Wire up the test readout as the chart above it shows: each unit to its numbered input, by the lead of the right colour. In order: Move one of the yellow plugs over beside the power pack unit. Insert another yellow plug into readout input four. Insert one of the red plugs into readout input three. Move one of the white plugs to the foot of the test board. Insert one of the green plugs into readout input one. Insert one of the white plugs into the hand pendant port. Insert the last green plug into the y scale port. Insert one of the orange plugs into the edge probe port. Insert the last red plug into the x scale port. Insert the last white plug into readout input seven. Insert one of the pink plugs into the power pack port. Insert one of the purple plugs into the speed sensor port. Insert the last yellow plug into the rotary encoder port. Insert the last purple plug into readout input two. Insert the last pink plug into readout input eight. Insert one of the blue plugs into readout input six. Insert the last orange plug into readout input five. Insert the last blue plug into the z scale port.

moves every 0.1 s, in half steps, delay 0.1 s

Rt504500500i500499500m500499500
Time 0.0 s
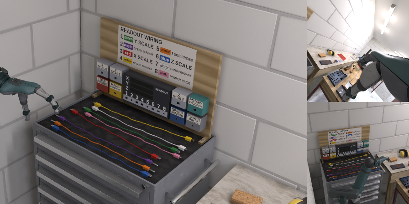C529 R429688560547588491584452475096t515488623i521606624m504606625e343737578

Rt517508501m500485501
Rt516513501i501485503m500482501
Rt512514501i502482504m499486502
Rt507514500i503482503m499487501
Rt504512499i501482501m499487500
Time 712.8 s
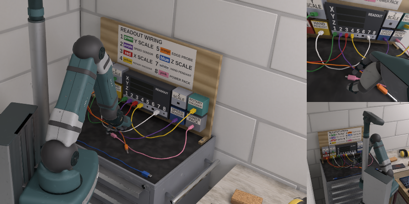C529 R481776677464586537585513551020t515511624i521552624m505540564e461651600

R508508503
R508508503
R506508503500500500500
R504512500
R502514498
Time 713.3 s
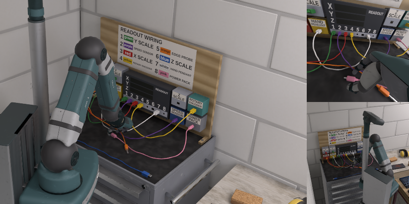C529 R482778678465586537585513550020t515511624i521552624m505540564e462653602

R500514500
R500512500
hold
R500502498
hold
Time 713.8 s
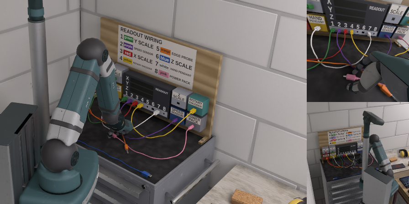C529 R482781678465586537585513550020t515511624i521552624m505540564e463655604

R500500500
Rt500514500
Rt497510501
Rt497509501
Rt499509501
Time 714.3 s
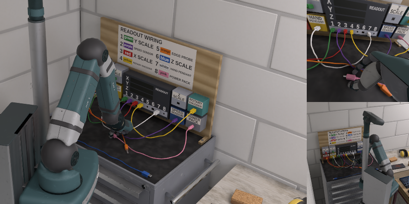C529 R482781678465586537585513550011t513520625i521552624m505540564e463655604

Rt500511500
Rt500513499
Rt500516497
Rt500517496
Rt500517496i499498499
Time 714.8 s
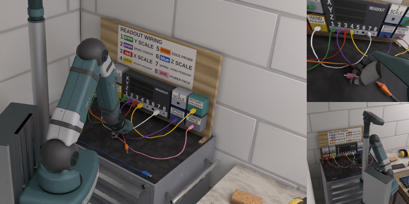C529 R482780678465586537585513550000t514532625i521555625m505540564e463655604

Rt501517496i499494498
Rt502517495i499490496
Rt504516495
Rt505516495
R502502498t506516495
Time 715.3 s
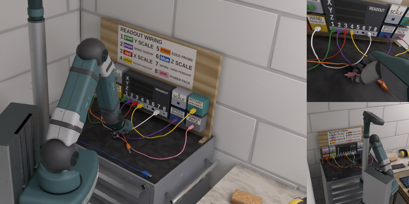C529 R482780678465586537585513550000t513536625i521557626m505540564e463655604

R504494499t507516495
R504486499500502500500
R505472495
R507462493500504502500
R511462493500508504500
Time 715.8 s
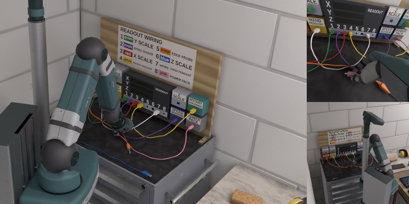C529 R483776677465586538586513549000t516536625i521558626m505540564e462651599

R515464494497512508500
R517464496497516512500
R517464496496520516500
R519468494496522516500
R521470495496522516500
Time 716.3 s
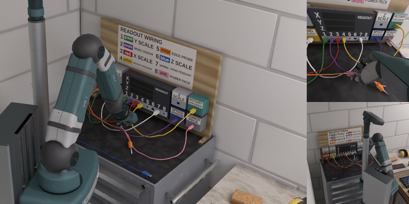C529 R487765676462582542591525534000t516536625i521558626m505540564e460647592

R521476495496522516500
R523480495496522514500
R523482495498522514500
R523482495498524514500
R525484497498524514500
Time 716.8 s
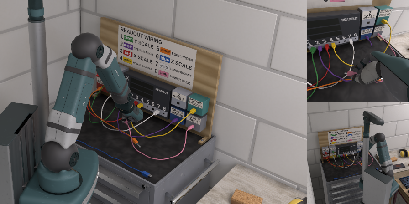C529 R492760675460578547591537516000t516536625i521558626m505540564e461645588

R525486497499522512500
R523490497499522512500
R523492497499524512500
R518496498499520510500
R514498498499514506500
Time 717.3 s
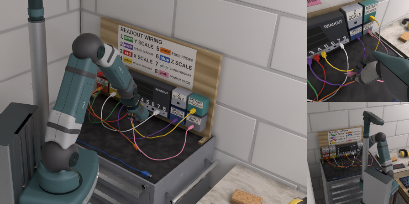C529 R499757675462574555587549494000t516536625i521558626m505540564e462645588

R508498499500508504500
hold
hold
hold
R504500499500504502500
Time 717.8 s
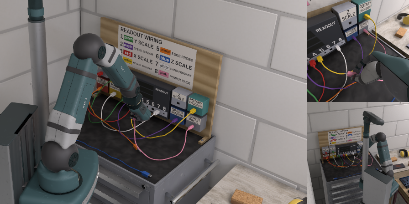C529 R500757675463573557586551491000t516536625i521558626m505540564e462645588

R508500497500510504500
R513500496501516508500
R516500498501522510500
R522500501501524512500
R524500505501524512500
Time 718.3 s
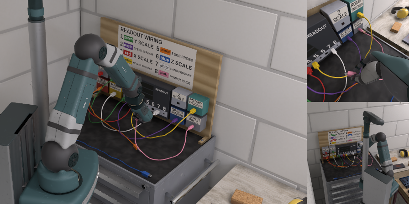C529 R504757675467571563579557478000t516536625i521558626m505540564e464646589

R523500507501524510500
R525500511501524510500
R525500513501524510500
R526500515499524510500
R526500519499524510500
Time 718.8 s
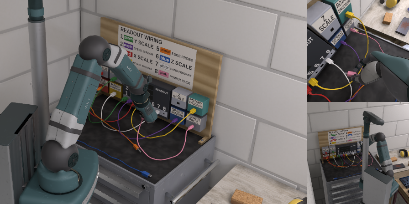C529 R511757678475567569566565461000t516536625i521558626m505540564e467648592

R526502521499524510500
R526504521501524510500
R525508523501524510500
R523512523499522510500
R521516523499520508500
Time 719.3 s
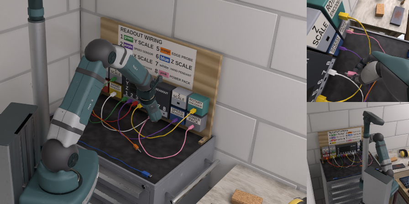C529 R518759686485566573547570447000t516536625i521558626m505540564e471654598

R521520523499518506500
R521520523500514504500
R521520525500508502500
R521518525500504500500
R518514520500502500500
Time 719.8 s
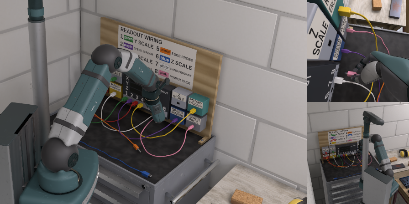C529 R524764692489566574540571443000t516536625i521558626m505540564e475661605

R510510513
R505506507
hold
hold
hold
R502498500
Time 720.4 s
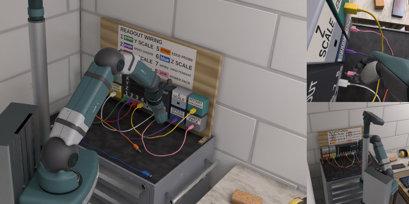C529 R525765694489566574540571443000t516536625i521558626m505540564e476663607

R504498502
R504500502
R505500505498500502500
R505498505
R505498505
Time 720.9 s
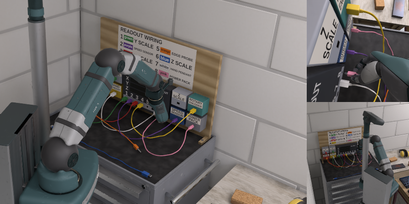C529 R526765695489567574539571442000t516536625i521558626m505540564e477665608

R506498503
R504498502
hold
hold
hold
R502500502
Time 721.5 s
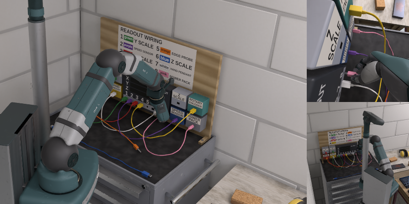C529 R527765696489567574540571442000t516536625i521558626m505540564e477665608

hold
R502500502
R502500502
R504500502
R503500504
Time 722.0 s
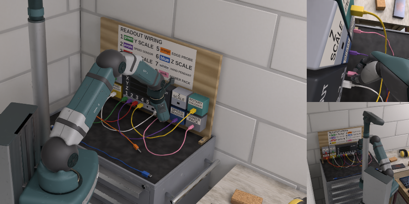C529 R528765696489567574540571442000t516537625i521559626m505540564e478666608

R503500504
R503500506
R505500507
R505500507
R503500506500500500500
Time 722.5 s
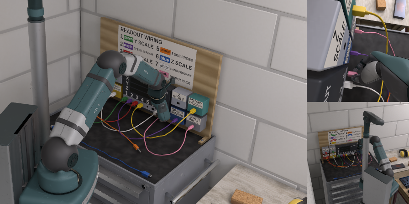C529 R528765697489567574539571442000t515537625i521559626m505540564e478667609

hold
hold
R503498506
R505498507
R507500509
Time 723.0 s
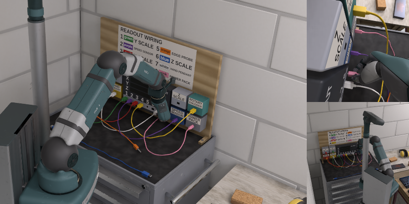C529 R528765697489567573539571441000t515538625i521559626m505540564e478667609

R507500511
hold
R507500511
R507500511
hold
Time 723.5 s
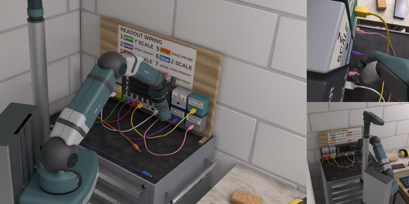C529 R529765698489567573539571441000t513539624i521560626m505540564e479668610

hold
R503498510
hold
R505498511
R506498513
hold
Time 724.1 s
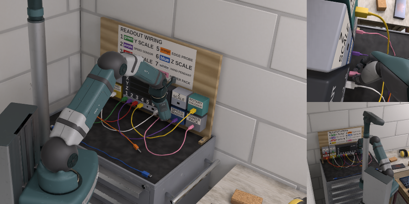C529 R529765698489567573539571441000t513540624i521560626m505540564e479668610

R506500513
hold
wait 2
R503500508
R501500506
R501500506
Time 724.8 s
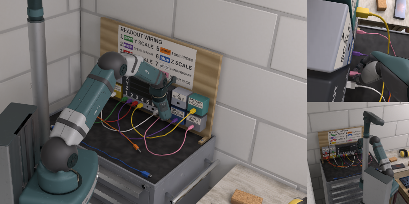C529 R529765698489567573539571441000t512540624i521561626m505540564e479668610

R500500504
hold
hold
Rt502492500i500504500
Rt506492500i500505500
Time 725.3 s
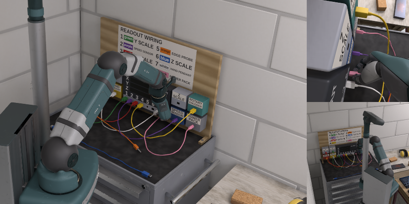C529 R529764698489567573539571441000t513539624i521561626m505540564e479668610

Rt509493500i500505500
Rt503490500i500505500
Rt498493500i500502499
Rt495495500
hold
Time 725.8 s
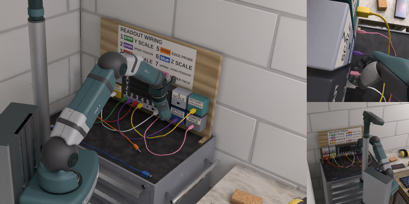C529 R529765699489567574539571442012t517527624i521567626m505540564e479668610

Rt498500501
hold
hold
R499502496500498498500
R497504494502496496500
R495504491507496495500
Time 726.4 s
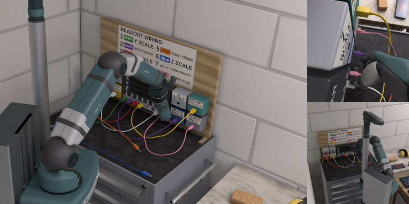C529 R529765698488566574541571443012t515527625i521567625m505540564e478667609

R495504489509496493500
R494506487509494491500
R494506487507494491500
R494506487507494493500
R495506489507494491500
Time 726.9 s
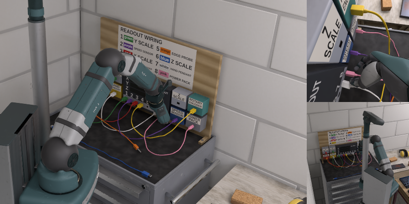C529 R527767695489561578549572451012t515527625i521567625m505540564e477663606

R497504492507496493500
R497502492505498495500
hold
hold
R500500500500500500500
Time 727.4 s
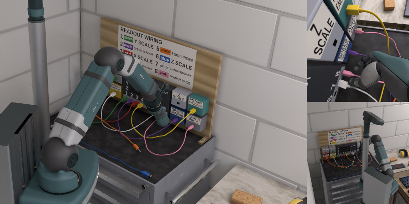C529 R527767694490559580553572455012t515527625i521567625m505540564e476662605

hold
Rt500507500i500494500
Ri500488497
Ri500488496
Ri499488496
Ri499489495
Ri499489495
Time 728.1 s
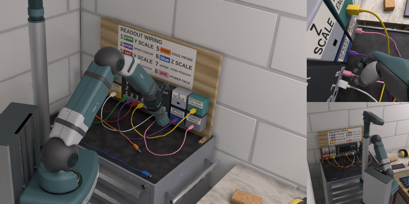C529 R527767694490559580553572455000t515533625i521550621m505540564e476662605

Rt500502499i499489494
Rt500504499i499490494
Rt501507498i499490494
Rt502510497i499490493
Rt502513496
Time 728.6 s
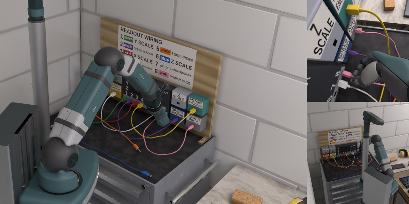C529 R527767694490559580553572455000t514530625i521543617m505540564e476662605

Rt503516495i499490493
hold
Rt501495500i501503503
Rt502491500i501504503
Rt502488500
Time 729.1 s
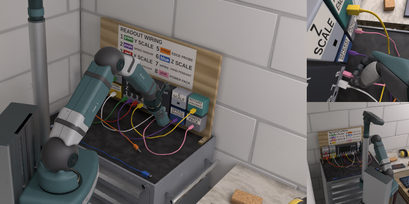C529 R527767694490559580553572455000t515527625i521545619m505540564e476662605

Rt501494500i502505503
Rt500502500i500502502
Rt499506500
Ri499500501
Ri499499501
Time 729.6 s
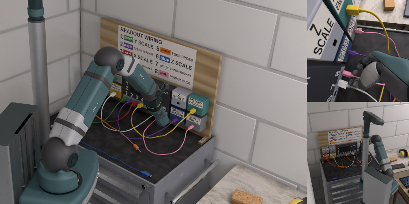C529 R527767694490559580553572455003t515526625i521548621m505540564e476662605

Rt500502500i499500501
Ri499502502
Ri500504502
Ri501505501
Ri501502500
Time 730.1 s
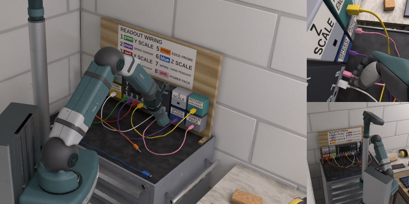C529 R527767694490559580553572455003t515527625i520551624m505540564e476662605

Ri501499499
R500502500i500498499
R500506500
R500506498
R500504498
hold
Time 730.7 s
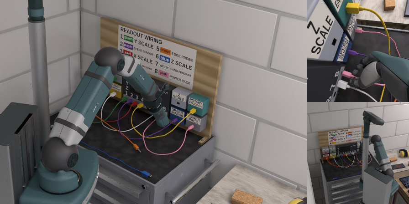C529 R527768694490559580553572455003t515527625i521550623m505540564e477662606

hold
R500500500
hold
Rt500507500i500495497
hold
Rt500507499
Rt501509498i499496497
